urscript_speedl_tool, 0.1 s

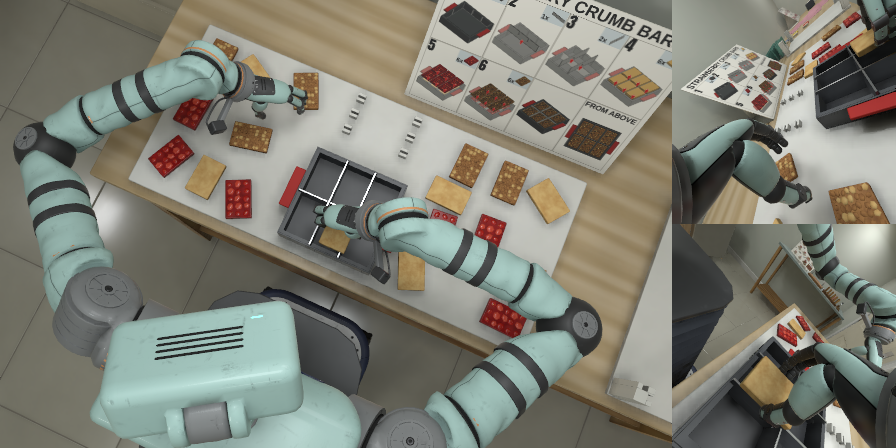R 6 1026 180, 0 100 -1, -91 0 40, 45, tips 13 11 104, 18 68 105, 3 69 105. L -103 1027 399, 6 100 -4, -98 5 -18, 57, tips 12 -5 104, 18 -74 105, 4 -74 105. Base. Camera 1112, 0 98 18, 100 0 0

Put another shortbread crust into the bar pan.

speedl(in_tool([0.002, 0.029, 0.007, 0.04, -0.02, 0.03]), a=5) # right
rq_move(159) # right
set_thumb([0.000, 0.000, 0.000]) # right
set_index([0.000, 0.000, 0.000]) # right
set_middle([0.000, 0.000, 0.000]) # right
speedl(in_tool([-0.288, 0.073, 0.057, -0.13, -0.12, -1.02]), a=5) # left
rq_move(76) # left
set_thumb([0.000, 0.000, 0.000]) # left
set_index([0.000, 0.000, 0.000]) # left
set_middle([0.000, 0.000, 0.000]) # left
set_base([0.000, 0.000, 0.00])
